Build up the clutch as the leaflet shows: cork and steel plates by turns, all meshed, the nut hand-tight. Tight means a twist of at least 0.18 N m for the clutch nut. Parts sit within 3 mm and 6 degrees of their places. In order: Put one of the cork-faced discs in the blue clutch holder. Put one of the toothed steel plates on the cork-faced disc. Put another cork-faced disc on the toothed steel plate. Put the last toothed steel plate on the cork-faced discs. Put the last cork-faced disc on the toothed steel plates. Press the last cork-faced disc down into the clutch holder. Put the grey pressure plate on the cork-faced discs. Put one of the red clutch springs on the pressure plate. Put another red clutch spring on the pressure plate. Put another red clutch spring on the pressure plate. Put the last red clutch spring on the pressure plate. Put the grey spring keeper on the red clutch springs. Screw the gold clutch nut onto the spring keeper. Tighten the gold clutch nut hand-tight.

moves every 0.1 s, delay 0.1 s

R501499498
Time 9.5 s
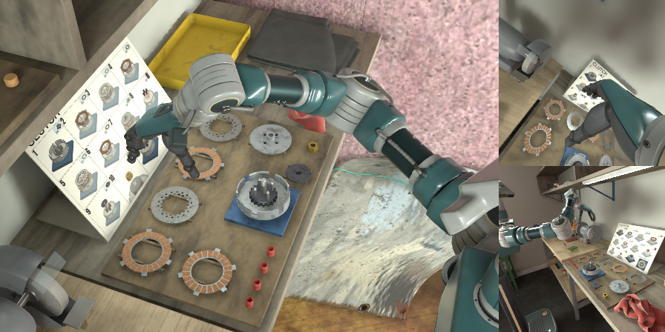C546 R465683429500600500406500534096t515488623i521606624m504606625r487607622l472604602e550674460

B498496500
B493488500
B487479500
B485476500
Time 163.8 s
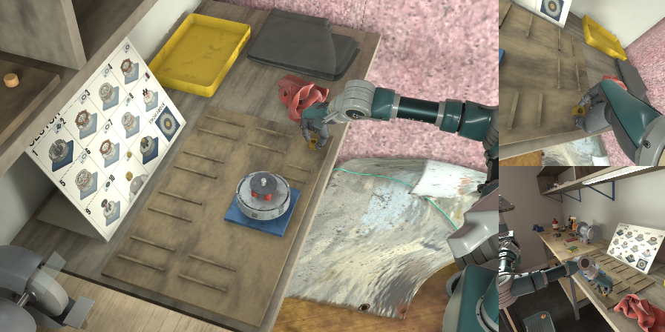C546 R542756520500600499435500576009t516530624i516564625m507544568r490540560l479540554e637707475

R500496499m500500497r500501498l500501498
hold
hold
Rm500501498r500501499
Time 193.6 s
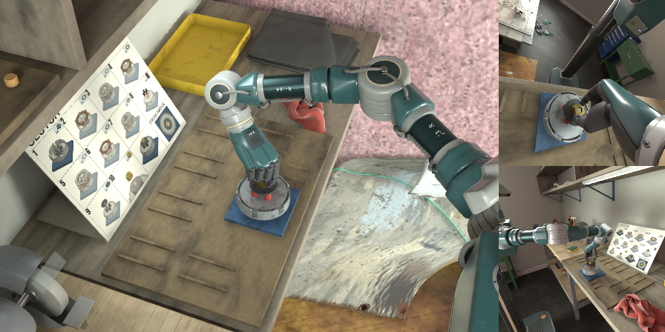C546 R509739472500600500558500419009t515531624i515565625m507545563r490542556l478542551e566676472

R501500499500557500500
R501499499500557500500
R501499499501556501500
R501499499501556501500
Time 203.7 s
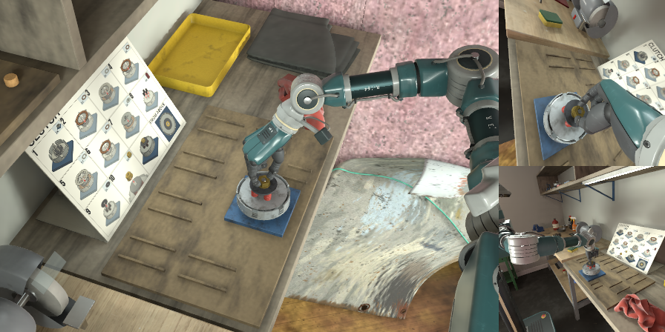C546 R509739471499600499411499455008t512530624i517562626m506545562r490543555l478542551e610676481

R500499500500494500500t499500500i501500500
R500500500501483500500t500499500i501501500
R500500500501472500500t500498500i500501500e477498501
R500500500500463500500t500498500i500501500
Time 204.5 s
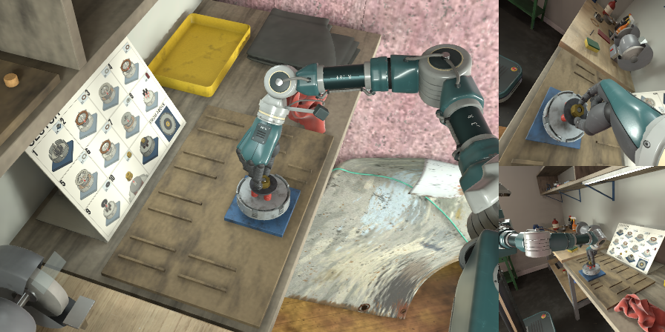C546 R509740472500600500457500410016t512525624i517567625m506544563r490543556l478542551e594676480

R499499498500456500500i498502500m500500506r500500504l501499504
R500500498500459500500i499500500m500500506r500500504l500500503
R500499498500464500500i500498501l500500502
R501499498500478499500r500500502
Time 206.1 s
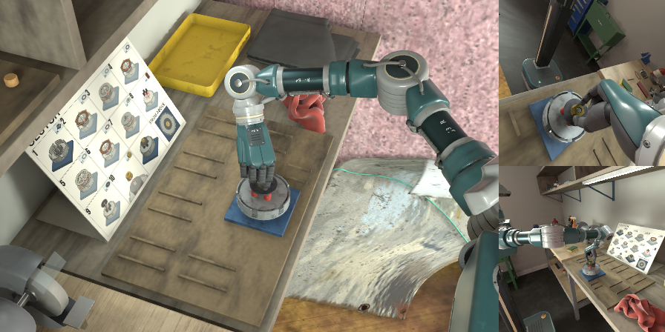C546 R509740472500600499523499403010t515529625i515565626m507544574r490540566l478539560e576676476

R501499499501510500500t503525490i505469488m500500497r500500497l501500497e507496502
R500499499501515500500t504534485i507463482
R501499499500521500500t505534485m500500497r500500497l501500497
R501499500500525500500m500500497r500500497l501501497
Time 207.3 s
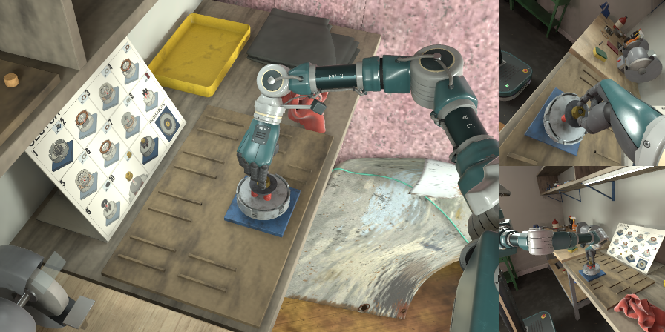C546 R510740471500600498464498407006t505531623i518561626m507544564r490541558l479540552e592676480

hold
Rt516526490i502472487l500501500
R499498500501498500500t506509498i500490497
R499498500501494500500t500499500i499500500m500499501r500500501l500500501
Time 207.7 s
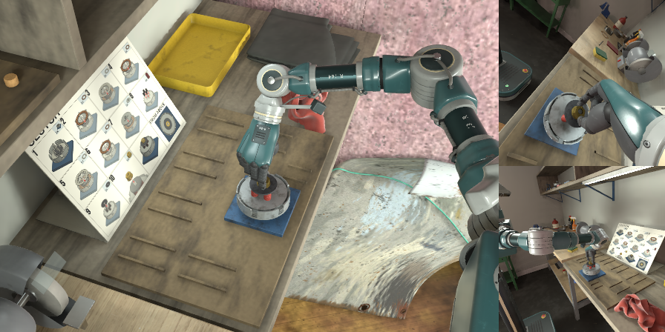C546 R509740471500600498464498407007t506531623i519561626m507545563r490542556l478541551e592676480

R499499500501483500500t500498500i499501500l500499500
R499499500501472501500t500498500i500502500
R498499499501462501500t500498500i500501499
R499499499500457500500t501495500i499504499m500500501r500499501l501500501
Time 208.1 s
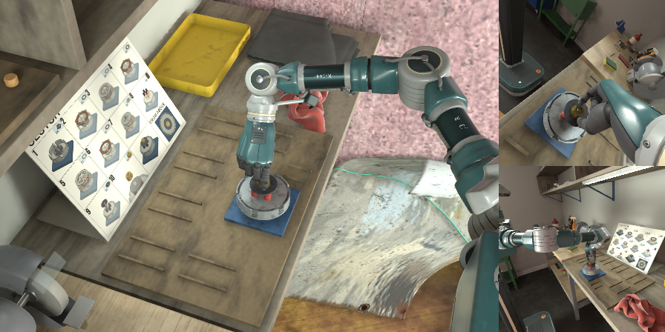C546 R509740472500600499491499400010t505529623i518565626m507544564r490542557l478541551e586676479

R500499498500454500500t505493501i498507499m500499505r500500503l501498503e458500486
R501500497500454499500t507494501i498507499m500500506r500499504l501499505
R501499497500454500500t507497501i498503500m500500506
R501499497500454499500t505499501m500500506r500498504l500500503
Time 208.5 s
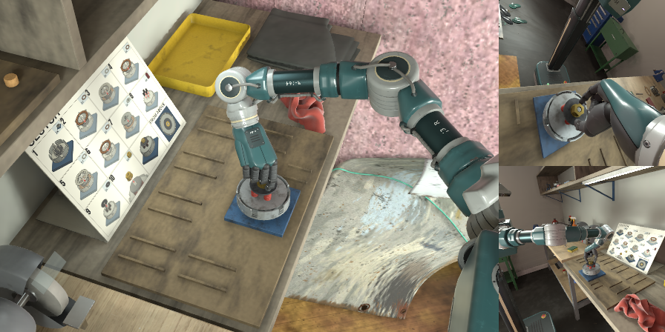C546 R509740472500600499557500418021t512522624i516573625m507544570r490541561l479539556e568676473

R501499498500454499500e475494486
R501499498500455499500r500499503l500500502
R501499498500458500500
R501499497500464500500l500500502
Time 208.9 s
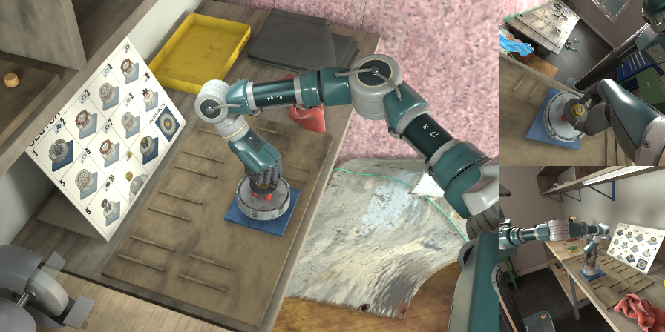C546 R509740471500600499594499466020t514522625i516572626m507543574r490539564l478539558e561673469

R501499498501478500500r500501501
R501499499501491500500r500501501
hold
hold
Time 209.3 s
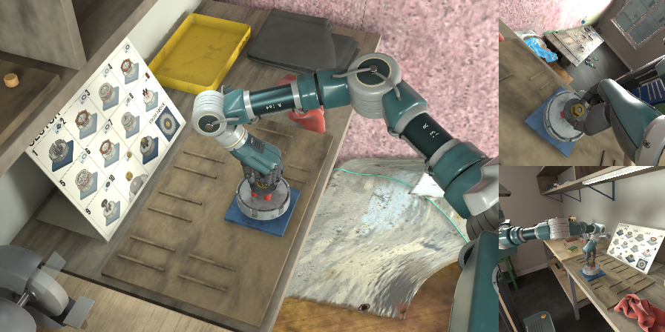C546 R509740471500600500599500485020t514522625i516572626m507543574r490540565l478539559e561672469

hold
R501499498500507500500t501507500i500495500
R501499498500513500500
R501500499500517500500i500494500
R500500499500517500500t500506500i500494500
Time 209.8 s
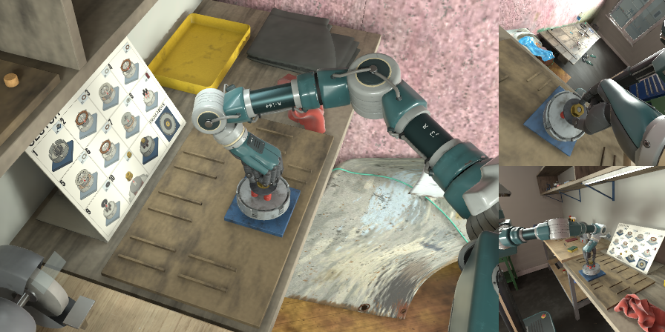C546 R509740471500600500597500474013t515528625i516568626m507543574r490540566l478539559e561673469

R500499499500516500500i500494500
R500499498500516500500t500505500i500499500
R501499498500516500500t501507498i501490497
R501499498500517500500t503520493i503477492m500500498r500500498l501500498
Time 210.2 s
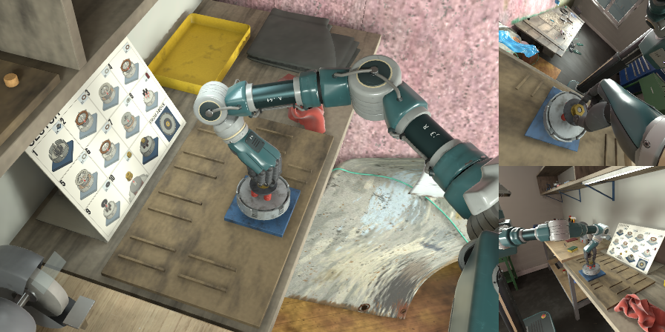C546 R509740471501600499588499453010t514530625i515567626m507543574r490540566l478539559e562674470

R501499499500517500500t505532486i506466485m500500497r500500497
R500499499500516500500t506535484i506465483m500500497l501501497
R500499498500510500500t508534484m500500497r500500497
Rt511534485m500500497r500500497l501500498
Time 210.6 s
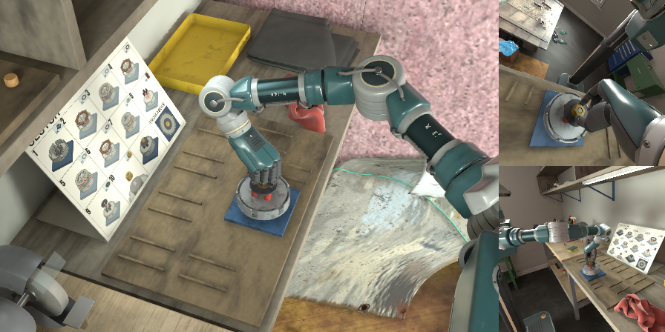C546 R509740472501600499577499436007t510532624i515565626m507543571r490540563l479539557e564675471

Rm500500497l500500498
Rt512534485i505466484m500500497r500500497l500500498
hold
R499498498t507518494i502482494m500500499r500500499
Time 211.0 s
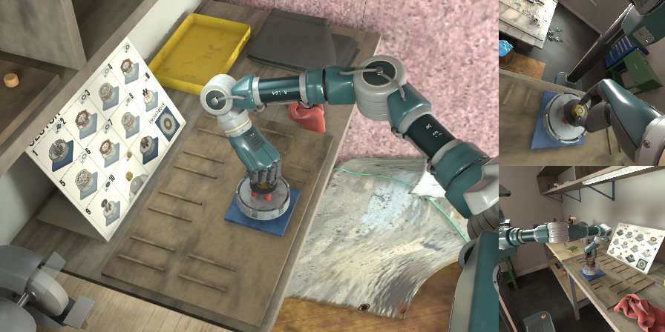C546 R509740472501600499575499434007t510532624i517564626m507543567r491540560l479540554e564675471

Rt499500500i499500500m500500502r500500501l500500501
R499497498t499499500i499501500m500500502
Rt499498500i499501500
R500493498501500501500t500498500i500501500
R501488498t500497500
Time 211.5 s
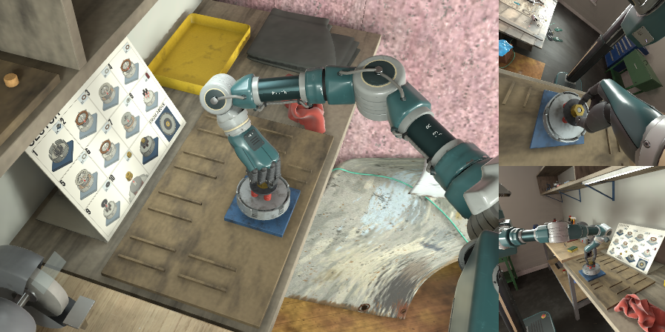C546 R509739471501600499575499434010t509530624i516568626m507543568r491540560l479540555e564675471

R502479498500498500500t502490500i500507499m500500502r500500502l500500502
R503471497500495500500t504486500i500513499m500500504r500501503l501499503
R506464494500492500500t504483500i499517499m500500504r499501503e503480499
R511461490500489500500t503483500i499517500m499500503r499500503l500499502e507472499
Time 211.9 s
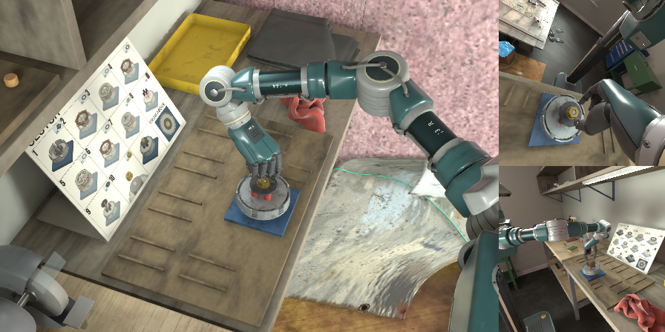C546 R509730471500600500578500437026t512519624i516577625m507543571r491540563l479539557e566670471

R514464489500488500500t502488500i499510500m499500502l500500502e509472499
R514470489500490500500i499504500r500500502e509476499
R510481492500493499500t501497500m500500501e506484498
R505490495r500500501e501492498
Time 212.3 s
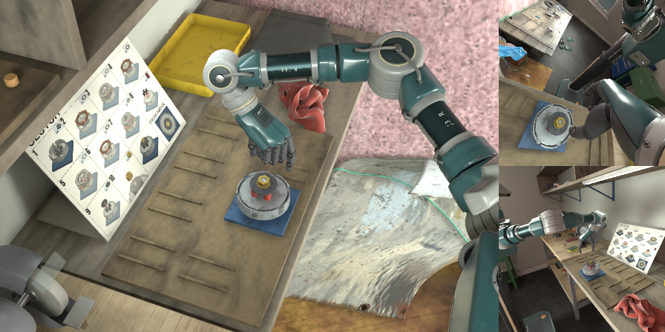C546 R514718468500600500585500448046t514505624i515590625m506543574r490540565l479539559e569661471

Re498500499
hold
R501500499
hold
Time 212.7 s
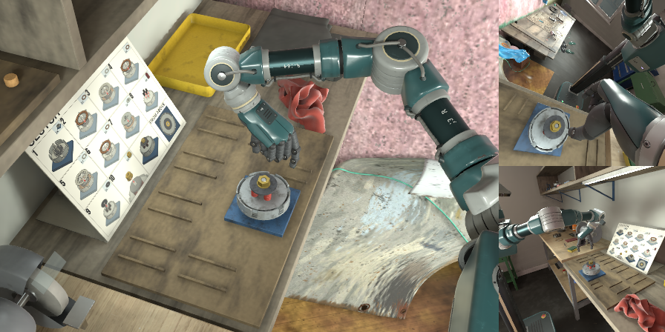C546 R515716467501600500587499451047t515504624i515589625m506543574r490540566l479539559e570659471

hold
hold
hold
hold
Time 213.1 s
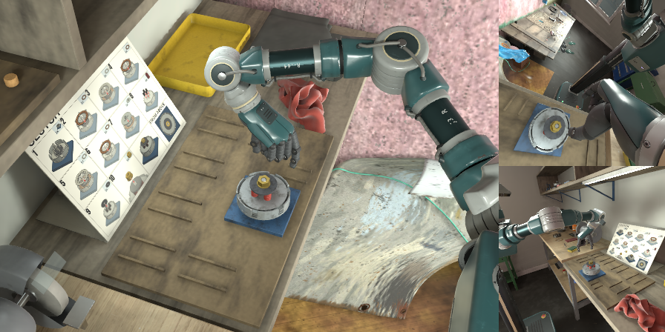C546 R515716467501600500587499451047t515504624i515589625m506543574r490540566l479539559e570659471

hold
hold
hold
hold
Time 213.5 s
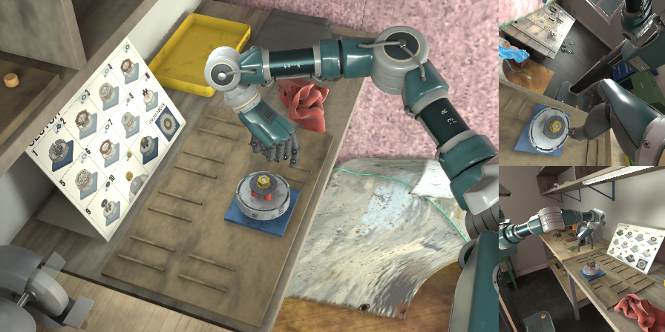C546 R515716467501600500587499451047t515504624i515589625m506543574r490540566l479539559e570659471

done
